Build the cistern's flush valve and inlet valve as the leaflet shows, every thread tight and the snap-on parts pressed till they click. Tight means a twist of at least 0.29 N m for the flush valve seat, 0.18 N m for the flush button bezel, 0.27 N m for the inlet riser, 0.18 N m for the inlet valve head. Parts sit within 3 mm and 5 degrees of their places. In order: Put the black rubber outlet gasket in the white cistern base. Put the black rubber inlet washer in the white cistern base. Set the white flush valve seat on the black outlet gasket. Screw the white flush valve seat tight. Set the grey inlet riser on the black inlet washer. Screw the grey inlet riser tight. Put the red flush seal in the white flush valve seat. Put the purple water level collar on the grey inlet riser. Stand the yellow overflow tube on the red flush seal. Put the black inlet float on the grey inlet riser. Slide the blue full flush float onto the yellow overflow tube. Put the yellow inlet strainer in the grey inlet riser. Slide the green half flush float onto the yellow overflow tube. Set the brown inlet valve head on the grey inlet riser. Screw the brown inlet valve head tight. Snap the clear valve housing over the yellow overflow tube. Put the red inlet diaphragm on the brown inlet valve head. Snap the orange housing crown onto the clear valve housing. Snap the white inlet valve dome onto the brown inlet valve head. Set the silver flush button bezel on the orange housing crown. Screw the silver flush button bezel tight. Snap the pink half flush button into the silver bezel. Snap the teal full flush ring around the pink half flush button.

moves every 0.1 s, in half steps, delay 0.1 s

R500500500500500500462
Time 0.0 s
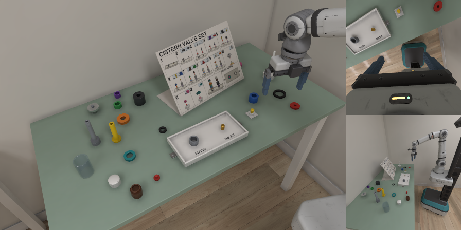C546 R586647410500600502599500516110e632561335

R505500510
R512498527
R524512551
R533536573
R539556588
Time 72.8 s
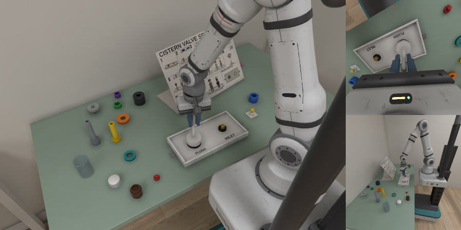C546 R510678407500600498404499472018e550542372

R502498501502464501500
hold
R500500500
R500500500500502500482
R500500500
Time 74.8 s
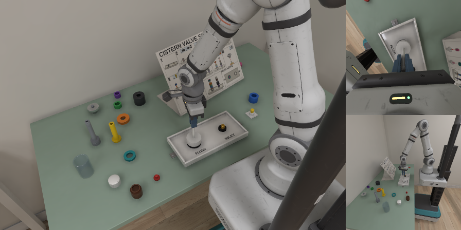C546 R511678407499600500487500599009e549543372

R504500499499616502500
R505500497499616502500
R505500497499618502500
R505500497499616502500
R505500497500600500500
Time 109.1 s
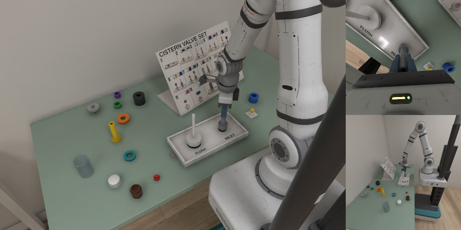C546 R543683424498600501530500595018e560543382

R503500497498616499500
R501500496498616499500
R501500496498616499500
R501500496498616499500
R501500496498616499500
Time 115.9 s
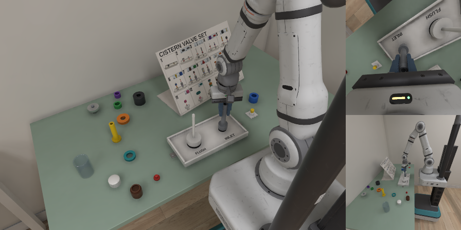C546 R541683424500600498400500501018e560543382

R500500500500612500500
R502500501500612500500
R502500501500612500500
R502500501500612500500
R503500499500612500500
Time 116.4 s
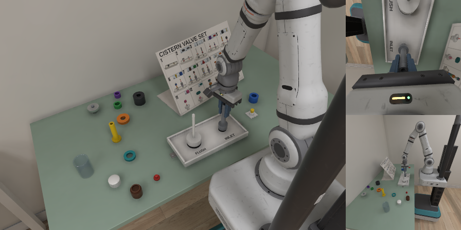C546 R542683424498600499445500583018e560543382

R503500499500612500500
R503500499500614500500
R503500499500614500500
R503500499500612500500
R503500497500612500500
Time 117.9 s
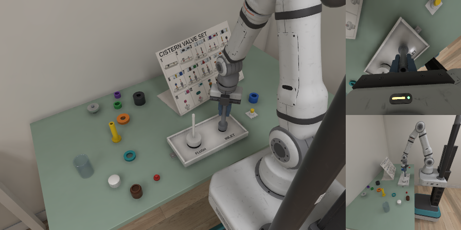C546 R542683422501600502595500470018e560543382

R501500498
hold
hold
R501500498500502500514
R501500498500500500510
hold
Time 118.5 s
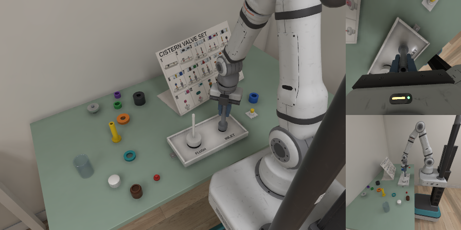C546 R542683422501600502593500464019e560543382

R500500500499500502500
hold
hold
R500500500498500499524
R500500500491500503500
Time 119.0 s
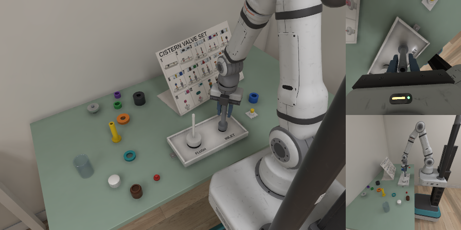C546 R542683422500600501593500463028e560543382

R500504500483500507500
R499506502474500511500
R499508502467500513500
R499506502462500515500
R500508500464500516500
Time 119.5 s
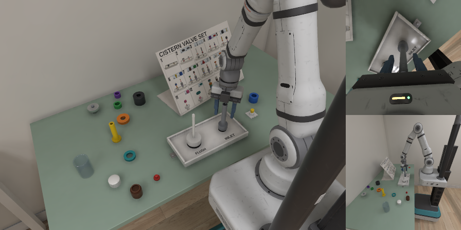C546 R542684422494599484593500463052e561546389

R500512500469500513500
R501520498476500511500
R501542498483500507500
R499562497488500505500
R499566497491500501500
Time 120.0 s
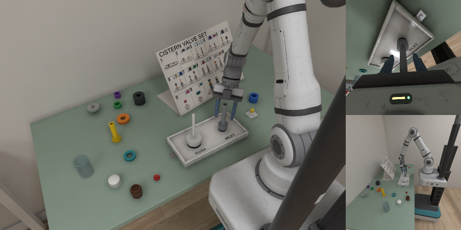C546 R542689422484590460593501463052e562555405

R499552497495500503500
R501526498
R501508498
hold
R500500500500500500460
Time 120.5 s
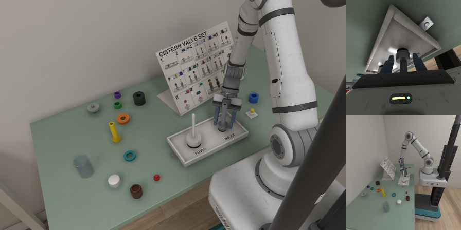C546 R542700421482588456593501463052e560563415

R500500500500500500460
R500500500500500500460
R500498500500500500460
R500498500500500500462
hold
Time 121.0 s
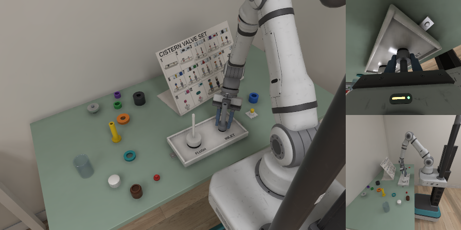C546 R542700421482588456593501463037e560563415

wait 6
R500496500500510500500
R500498500500518500500
R500498500500524500500
R500498500500524500500
R500498500500522500500
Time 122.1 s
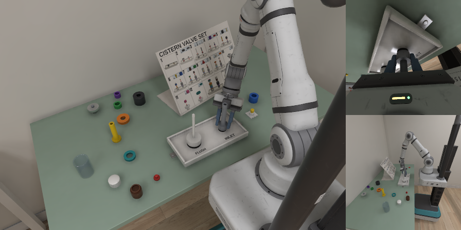C546 R542700421479588458590501456037e561562415

R500498500500520500500
hold
hold
hold
R502498501500504500515
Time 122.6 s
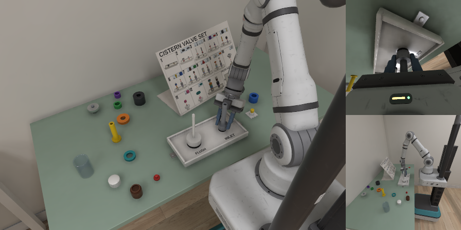C546 R541700421474588460585501447037e563562414

R502498501500504500512
hold
hold
hold
hold
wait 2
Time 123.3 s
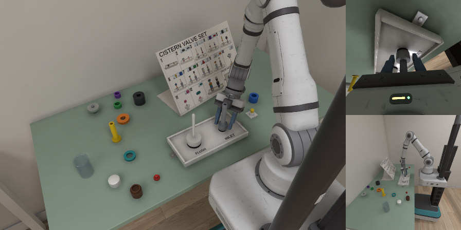C546 R542700421474588461584501445049e563562414

hold
R500500500
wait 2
R500478500
R500450500
R500418500
R501398498
R498386499
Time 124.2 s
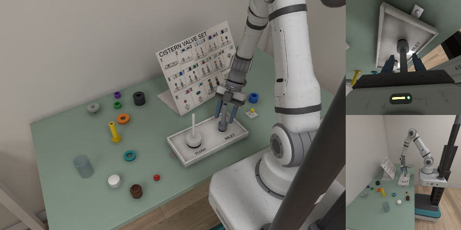C546 R541688422474588461584501445049e564556407

R500388500498500499500
R505404504
R520430509
R551470518
R583504528500498500507
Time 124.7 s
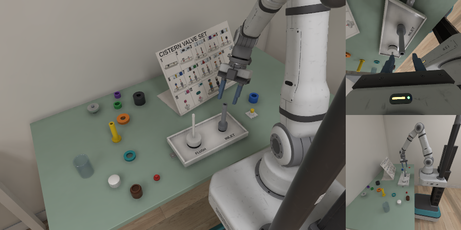C546 R544665423474588461583500445049e569544387

R599528538
R603538539501498498500
R603540539
R605540539
R605540539503498499500
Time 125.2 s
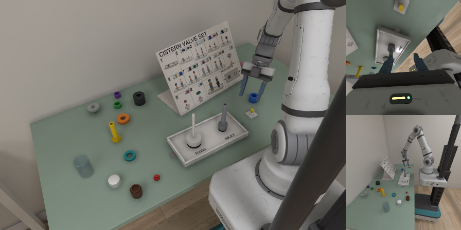C546 R569672432474588461584500446056e578548396

R604542537
R606540538
R605540539
R605540539501498496500
R602540536
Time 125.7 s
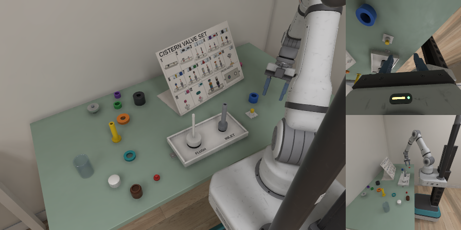C546 R596682442475589461584501446056e592558408

R602542536
R602548536503500499500
R596556535503498499500
R585562531
R560560521
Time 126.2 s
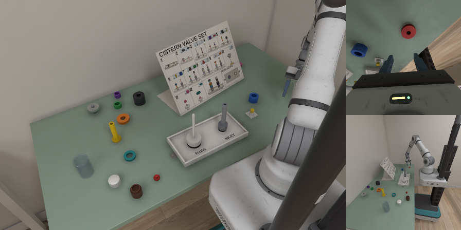C546 R621694451476589462585500447056e607571418

R534550511
R511530504
hold
hold
hold
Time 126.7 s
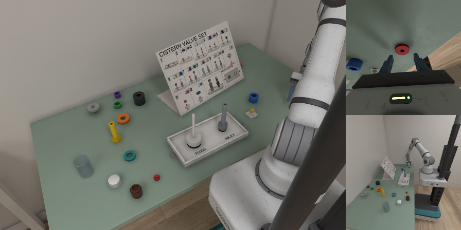C546 R627702453477589462585500448056e613581422

R499514502
R499526504
R499528504
R499518502
R500508500
hold
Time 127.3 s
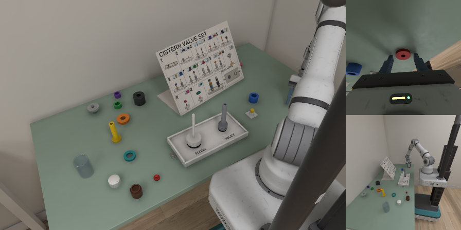C546 R627707454477589462585500448056e614584424

hold
R500500500500500500460
R500500500500500500460
R500500500500500500460
R500500500500500500460
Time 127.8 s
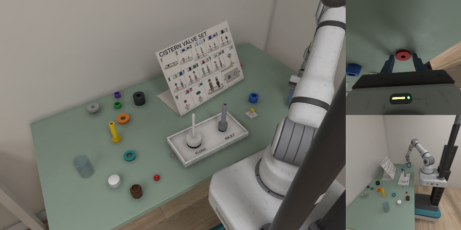C546 R627707454477590462585500448046e614584425

R501500498500500500460
R500500500500500500490
R500500500500500500490
R500500500500500500490
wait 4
R500476500
R497452497
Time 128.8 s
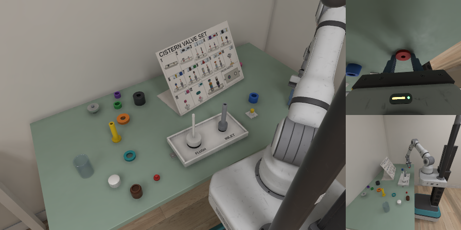C546 R627707454477590462585500448041e614584425

R480426491
R459414483
R438414476
R424424468500500500500
R413438464
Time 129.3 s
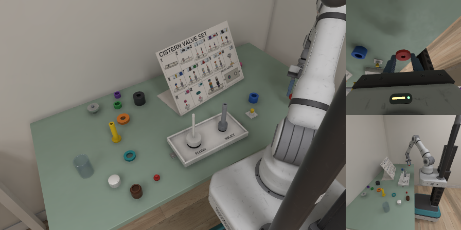C546 R620690451477590462585500448041e607570417

R407446462
R404452459
R402456459
R400460458
R400464458499500502500
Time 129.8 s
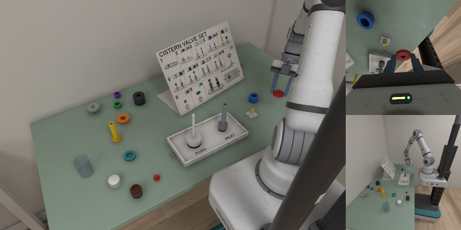C546 R596676440478590463585500448041e592555405

R400466458
R398468457
R398470457
R398472457
R398470457
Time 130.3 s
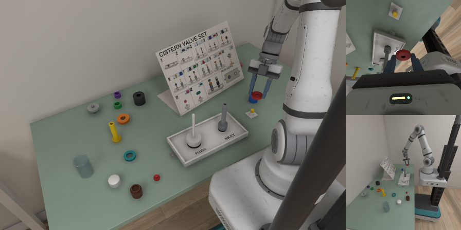C546 R571668429478590463586500448041e579546392

R398470457
R398470457
R398470459
R398470459
R398472457
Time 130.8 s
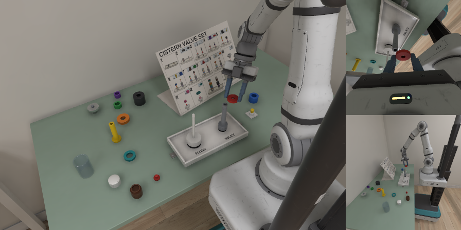C546 R545660418478590463586500448041e570541379

R398474459
R395478461
R396494463
R405510464
R434526477
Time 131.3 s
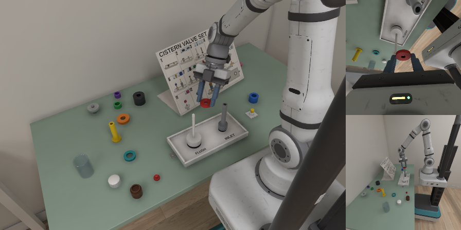C546 R519655408478590463586500448041e564540371

R468536490
R490528499
hold
hold
hold
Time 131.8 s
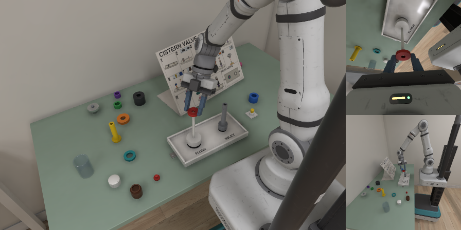C546 R510661404477590462585500448041e558541375

hold
R502502501
R502506501
R500508500
R498512499
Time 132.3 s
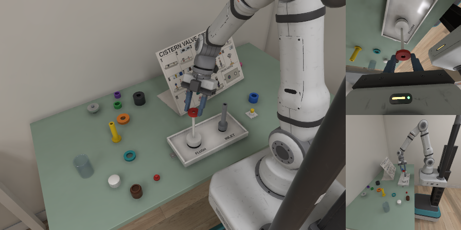C546 R510662404477590462585500448041e558541375

R500514500
hold
hold
hold
R501518498
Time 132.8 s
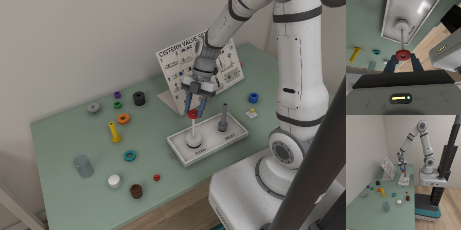C546 R510664404477590462585500448041e557542377

R501542498
R498564499
R500576500
R500582500
R500582500
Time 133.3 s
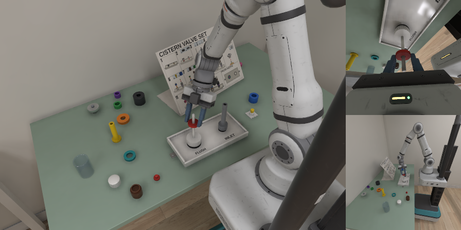C546 R510677404477590462585500448041e552546385

R500576500
R501568498
R501546498
R501526498
R501510498
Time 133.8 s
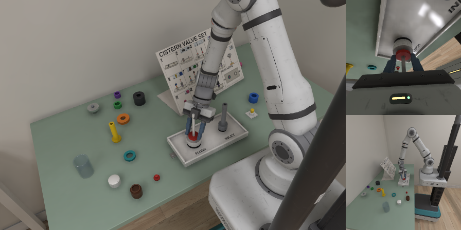C546 R510694404477590462585500448041e543555398

R500504500
hold
hold
R500500500500500500514
R500500500500500500512
hold
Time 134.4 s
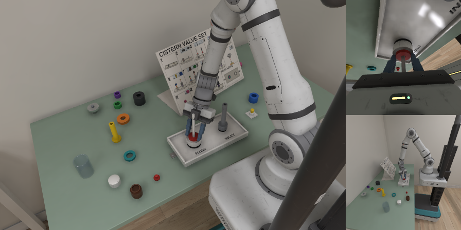C546 R510695404477590462585500448041e543556399

hold
hold
hold
R501478498
R501452498
R500420500
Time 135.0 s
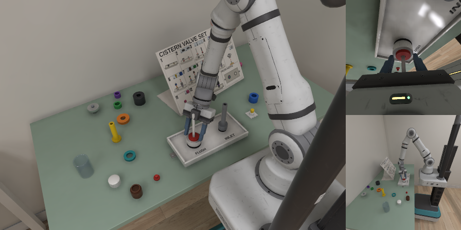C546 R510693404477590462585500448053e543556398

R500402500
R500390500
R500388500
R494396505500506500500
R483410514498514499500
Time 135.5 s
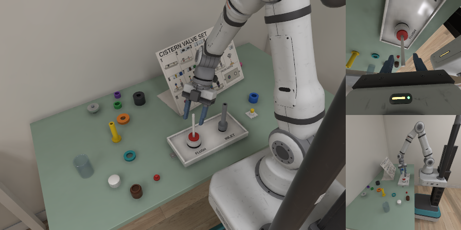C546 R510669404477590463585501448053e555544380

R457440537498524499500
R433472561497532501493
R420500575497536501500
R416514579499534502500
R417520577499532502500
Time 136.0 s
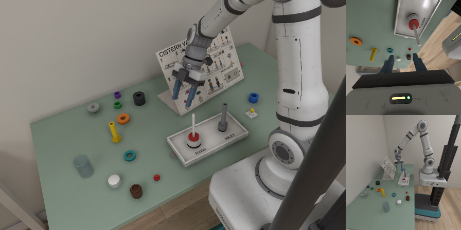C546 R498656415469589468572500431048e556543378

R415524578499532502500
R415526578499532502500
R415528578501530503500
R415526578501530503500
R414526580501532503500
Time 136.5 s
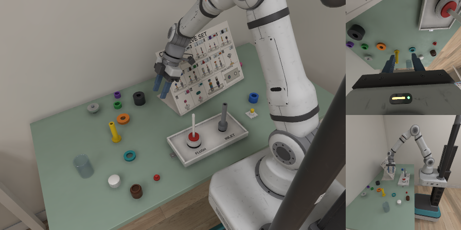C546 R476662434461589476551499414046e543552391

R415528582501532503500
R415528582501530503500
R416530580501530503500
R416530579501532503500
R419532577501532503500
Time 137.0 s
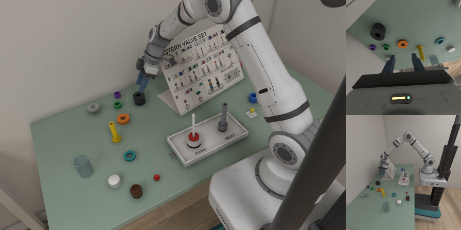C546 R455669455455589488526500404046e531565403

R418534579501534503500
R419538577501534503500
R420544575501534503500
R423550572501536503500
R428560569502536501500
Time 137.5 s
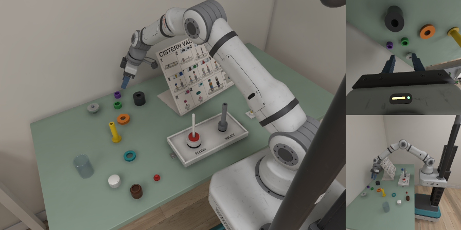C546 R434678474453588501498500400046e518584412

R438572562502538501500
R452580554503536503500
R470572535503528503500
R486554519501520503500
R496528507
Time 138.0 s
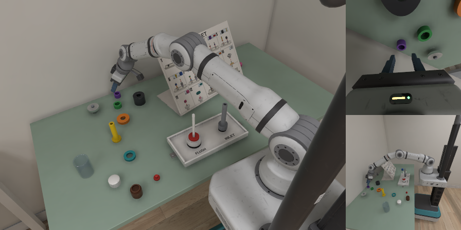C546 R419695489454588515469500405046e508609418

R499512502502504501500
hold
hold
R502512501
R502526501
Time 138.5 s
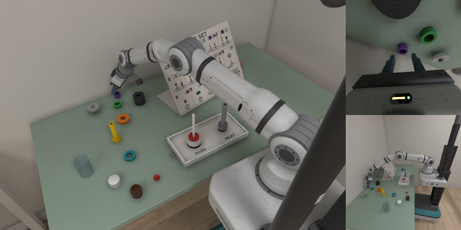C546 R419699489455587518464500407046e507612418

R500536500
R500534500
R500526500
R500514500
hold
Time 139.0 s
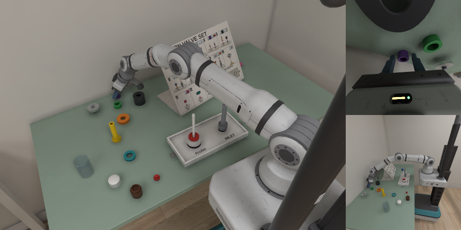C546 R419706490455587518464501407046e506617419

hold
R500498500500500500460
R500498500500500500460
R500500500500500500460
R500500500500500500461
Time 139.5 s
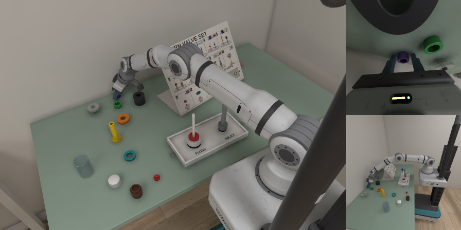C546 R419707490455587518464501407039e506617419

hold
hold
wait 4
R501478498500498500500
R501452498500494500500
R505420491500480500500
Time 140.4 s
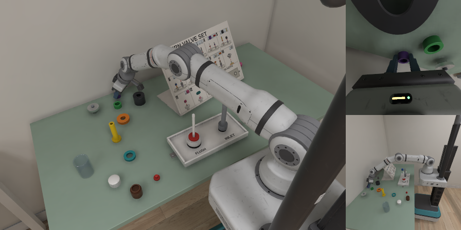C546 R419706489455587518465500407030e506616419

R512408481500468500500
R521406467500462500500
R529416455498462499500
R539428443498460499500
R548440435498460499500
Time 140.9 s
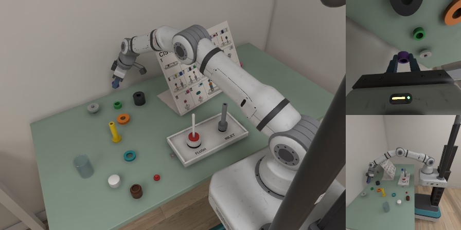C546 R423684483452587506489501401029e511600417

R555452425498460499500
R563462415498460499500
R569472408500460500500
R571478407500462500500
R574482406499462497500
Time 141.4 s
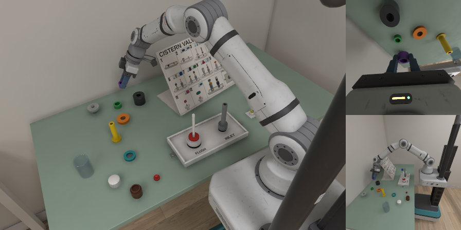C546 R437673464452587489524501403029e521578410

R577486409499462497500
R583488415499462497500
R589490419498462499500
R594490427498462499500
R598490435499462497500
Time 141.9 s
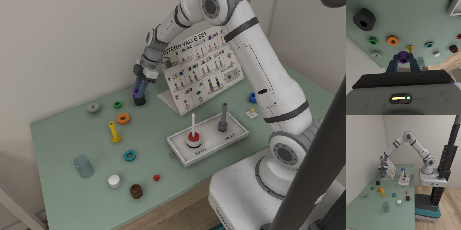C546 R458669442458587475554501416029e531563401

R604488443499460497500
R608488450499460497500
R613488460499462497500
R617488470499462497500
R617488476500462500500
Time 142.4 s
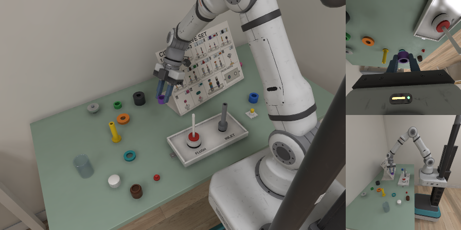C546 R484666428469587462578501438029e543554395

R617488482500464500500
R620488485499464497500
R621490488499464496500
R621490490499464497500
R621492490501464498500
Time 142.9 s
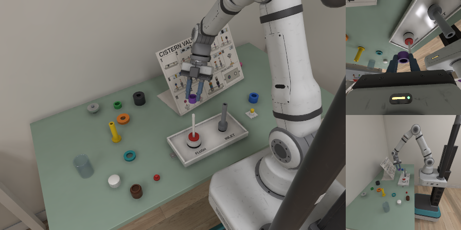C546 R514662423482587454594501465029e554548391

R616498492501462498500
R605506493501464498500
R572520498499472497500
R538528499499482497500
R512522502
